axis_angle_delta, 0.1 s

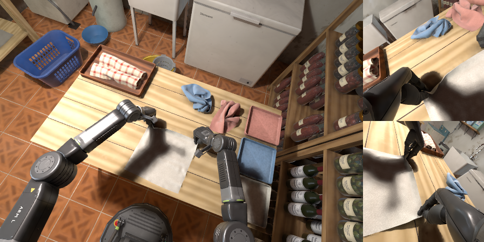R 659 -114 25, -11 0 -99, 67 74 -7, 0, tips 10 52 121, 21 43 123, 3 58 127, -12 49 121, -27 49 109. L 660 129 25, -25 -20 -95, -97 8 24, 0, tips 14 -40 125, 19 -50 125, 5 -47 125, -13 -48 122, -27 -49 110. Base. Camera 385 -48 858, 39 5 -92, 34 -93 9

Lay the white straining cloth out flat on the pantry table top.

right position: 0.1 0.0 -0.1; rotation: 0.41 0.87 0.27 0.1; gripper: 0.8; thumb: 0.5 -2.1 0.4; index: 0.1 1.5 0.2; middle: 0.0 0.7 -0.1; ring: 0.0 1.0 0.0; little: -0.1 1.6 0.0
left position: 0.1 0.0 0.0; rotation: 0.78 0.62 -0.05 0.1; gripper: 0.3; thumb: 0.1 0.8 -0.1; index: 0.2 -1.3 0.0; middle: -0.1 -1.5 0.0; ring: -0.1 -2.0 0.2; little: -0.2 -2.0 0.1
